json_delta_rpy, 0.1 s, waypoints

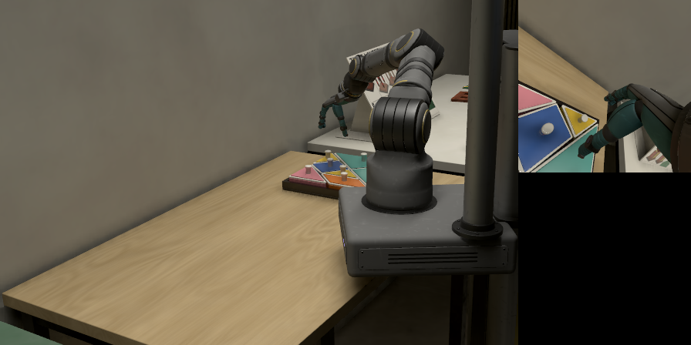R 161 -607 931, 1 -6 -100, 63 -78 6, 81, tips 13 -11 103, 17 87 105, 3 90 106. Base. Camera 258 1471 1497, 5 -95 -31, -100 -4 -4

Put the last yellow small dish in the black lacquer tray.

{"arm": {"position": {"x": -29.2, "y": 40.6, "z": 33.7}, "rotation": {"roll": 0.3, "pitch": 0.0, "yaw": 0.1}, "thumb": {"thumb_x": 0.1, "thumb_y": -0.5, "thumb_z": 0.1}, "index": {"index_x": 0.0, "index_y": 1.8, "index_z": -0.1}, "middle": {"middle_x": 0.1, "middle_y": 0.3, "middle_z": 0.0}}, "base": {"forward": 0.1, "left": 0.0, "turn_left": 0.0}}
